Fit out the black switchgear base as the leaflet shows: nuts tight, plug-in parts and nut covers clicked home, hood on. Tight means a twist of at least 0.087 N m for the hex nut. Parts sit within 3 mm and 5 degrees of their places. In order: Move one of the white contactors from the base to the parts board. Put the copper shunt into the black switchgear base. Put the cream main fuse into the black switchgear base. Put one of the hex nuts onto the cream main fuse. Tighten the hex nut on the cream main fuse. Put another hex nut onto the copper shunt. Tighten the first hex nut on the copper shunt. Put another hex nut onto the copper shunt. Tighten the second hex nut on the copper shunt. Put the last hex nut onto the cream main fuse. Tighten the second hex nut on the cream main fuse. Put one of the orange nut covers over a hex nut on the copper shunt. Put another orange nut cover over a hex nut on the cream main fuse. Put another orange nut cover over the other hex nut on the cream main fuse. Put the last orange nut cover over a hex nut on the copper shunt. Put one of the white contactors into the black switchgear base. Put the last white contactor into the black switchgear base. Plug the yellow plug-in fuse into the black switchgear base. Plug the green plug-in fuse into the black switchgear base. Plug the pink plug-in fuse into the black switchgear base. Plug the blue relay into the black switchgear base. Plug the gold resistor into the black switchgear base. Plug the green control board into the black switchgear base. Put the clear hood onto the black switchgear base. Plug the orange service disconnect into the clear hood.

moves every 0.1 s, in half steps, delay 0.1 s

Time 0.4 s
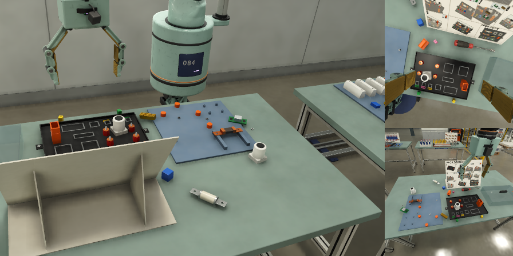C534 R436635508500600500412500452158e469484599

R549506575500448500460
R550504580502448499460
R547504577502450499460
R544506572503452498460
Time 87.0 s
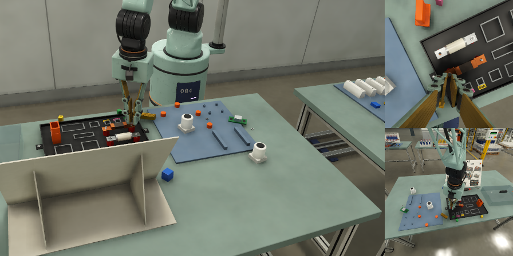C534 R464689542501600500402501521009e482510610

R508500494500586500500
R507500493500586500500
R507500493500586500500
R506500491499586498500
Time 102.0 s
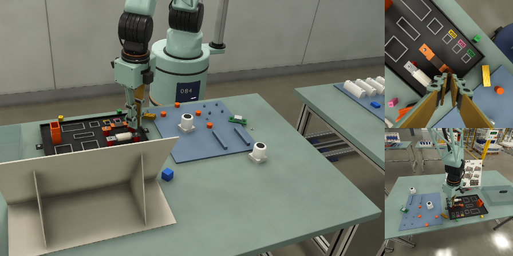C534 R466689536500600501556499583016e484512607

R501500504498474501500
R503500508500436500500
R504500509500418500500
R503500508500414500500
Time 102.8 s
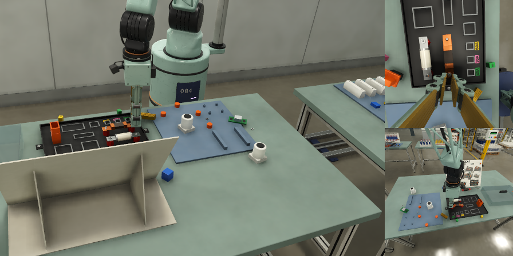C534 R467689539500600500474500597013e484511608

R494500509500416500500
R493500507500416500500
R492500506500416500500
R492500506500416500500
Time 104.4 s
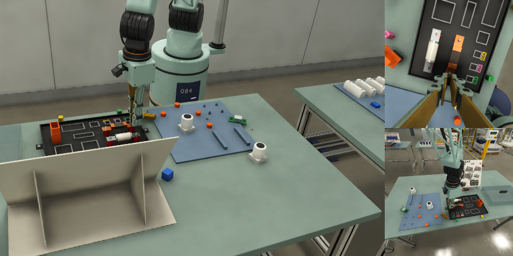C534 R467689540500600501457499590009e484511609

R500500490497586499500
R498500489500586500500
R496500491498586501500
R494500492498586501500
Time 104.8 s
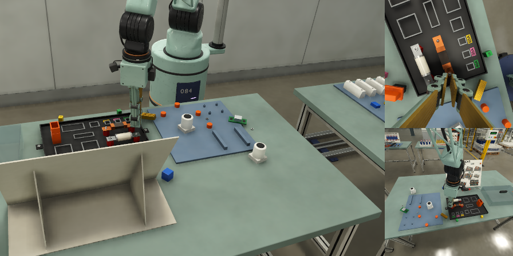C534 R467689537500600501516499599009e484512607

R494500492498582501515
R495500496498556501504
R497500499498528501500
R498500501
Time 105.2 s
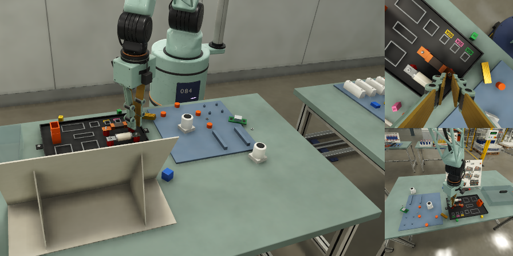C534 R466689536501600500560499580014e484512607

hold
hold
hold
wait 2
R502500503500466500500
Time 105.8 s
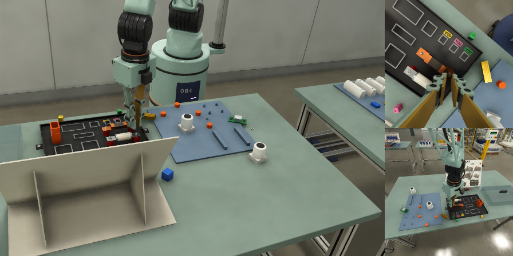C534 R466689536501600500561500579013e484512607

R505500507500432500500
R504500509500416500500
R502500511500416500500
R501500512500416500500
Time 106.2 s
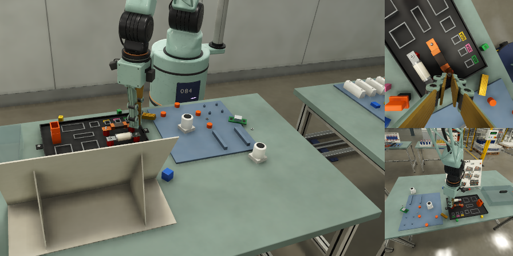C534 R467689537500600500520500598013e484512608

R500500510500416500500
R498500511500416500500
R497500509500414500500
R494500509500416500500
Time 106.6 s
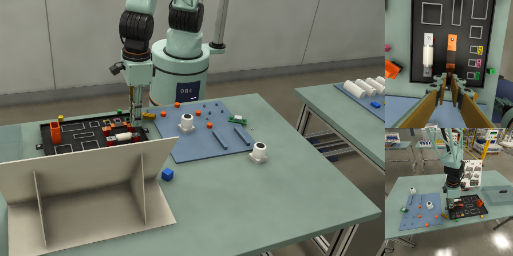C534 R467689540500600500460500592013e484511609

R493500507500416500500
R491500508500416500500
R492500506500416500500
R491500504501416502500
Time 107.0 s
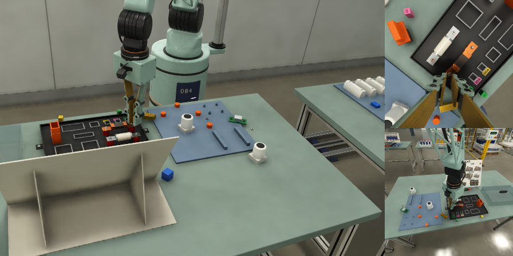C534 R465689541501600500415501552013e483510610

R492500503501430502487
R494500502500460500500
R500500500500504500500
R506500498500548500500
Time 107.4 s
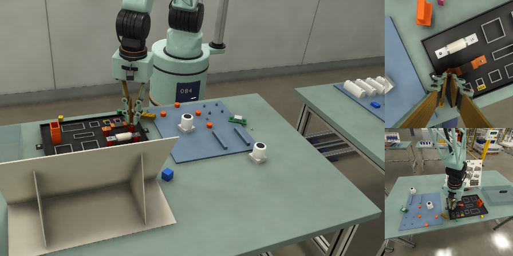C534 R464689542501600500401501515010e482510610

R509500496500576500500
R508500494500584500500
R507500493500586500500
R507500493499584498500
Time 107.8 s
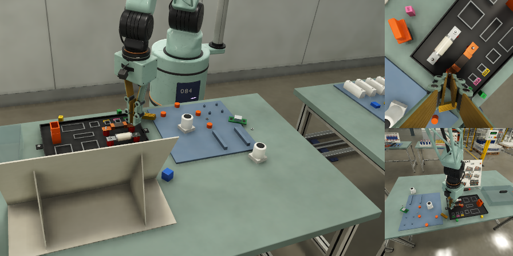C534 R466689541499600501421499562009e484510609

R506500491498584497500
R503500491496584498500
R500500490497586499500
R500500490498586501500
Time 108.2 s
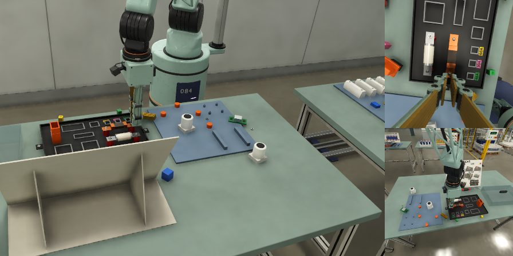C534 R467689539500600501471499596009e484511608

R499500491499584498500
R496500491499584498500
R494500492497586499500
R494500492499580503514
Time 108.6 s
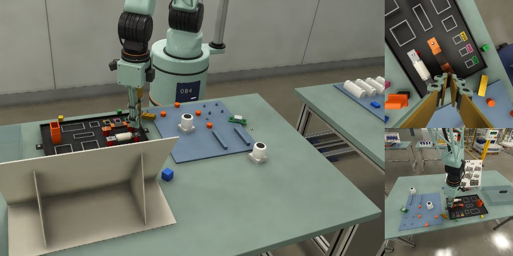C534 R467689537502600500531499595009e484512607

R495500496499554503504
hold
R501500504498474501500
R501500509498436501500
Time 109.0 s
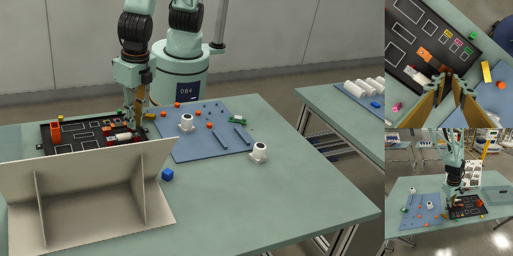C534 R466689536501600500559499581016e484512607

R504500509498418501500
R502500511500414500500
R502500511500414500500
R500500510500416500500
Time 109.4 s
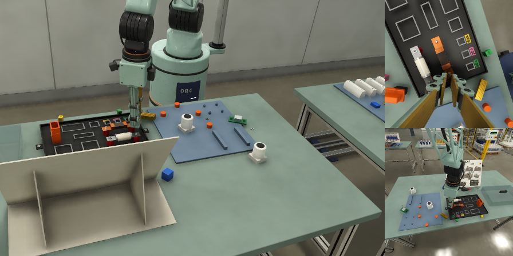C534 R467689538500600500512500599013e484511608

R498500511500416500500
R495500511501416502500
R494500509500416500500
R495500506500416500500
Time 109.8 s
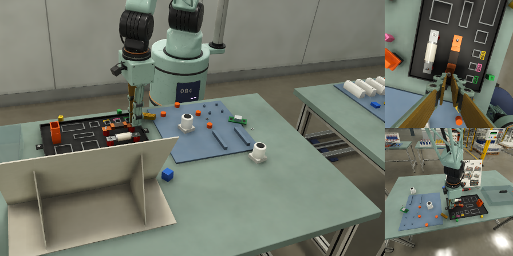C534 R466689540500600500446500584013e484511609

R492500506500416500500
R492500506500416500500
R489500505500416500500
R491500504501432502487
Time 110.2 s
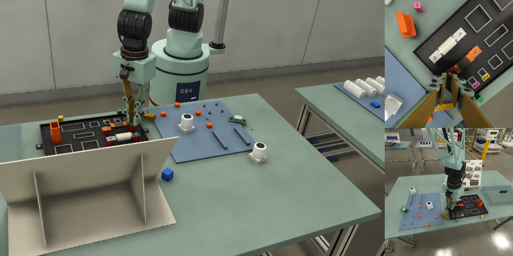C534 R465689541500600500411501545013e483510610

R494500502501460502500
R502500499500502500500
R506500498500548500500
R509500496500576500500
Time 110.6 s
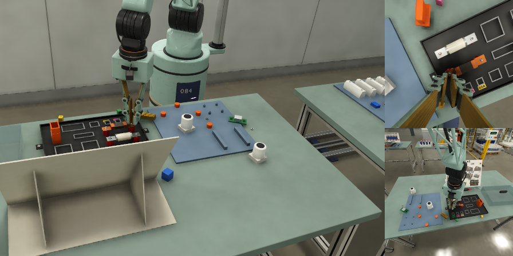C534 R464689542501600500402501521009e482510610

R508500494500586500500
R507500493499586498500
R507500493499584498500
R504500492499584498500
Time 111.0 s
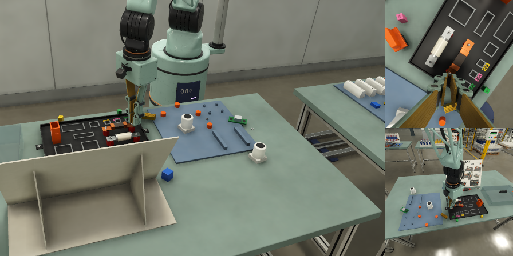C534 R466689541499600500432499573009e484510609

R503500491499586498500
R502500492499586498500
R500500490497586499500
R499500491498584501500
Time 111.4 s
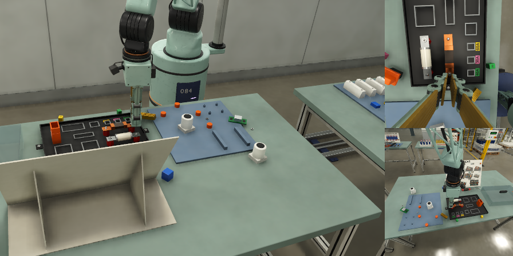C534 R467689539501600501486499599009e484511608

R496500491498584501500
R494500492497586499500
R494500492497582499514
R495500496498556501504
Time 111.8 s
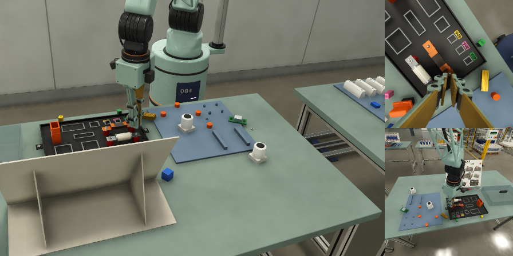C534 R467689536501600500545499589009e484512607

R497500499499526503500
hold
hold
R500500500500500500500
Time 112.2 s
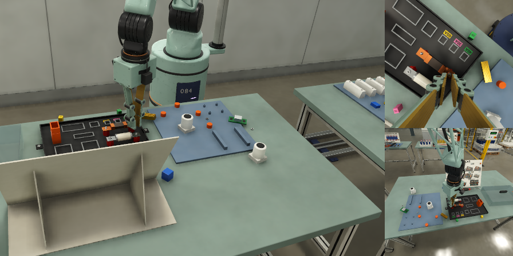C534 R466689536500600500561500579013e484512607

hold
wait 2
R502500503500466500500
R505500507500432500500
R504500509500416500500
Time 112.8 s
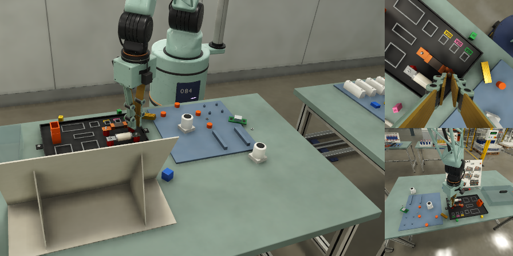C534 R466689536500600500555500584013e484512607

R502500511500416500500
R501500512500416500500
R500500510500414500500
R497500509500414500500
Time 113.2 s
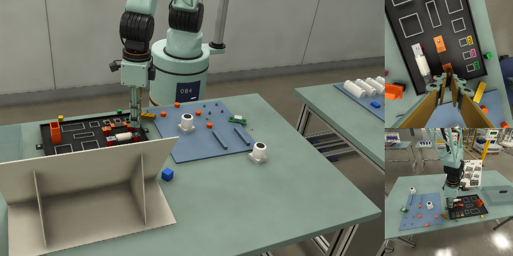C534 R467689538500600500497500600013e484511608

R497500509500416500500
R494498509500416500500
R493500507500416500500
R491500508500416500500
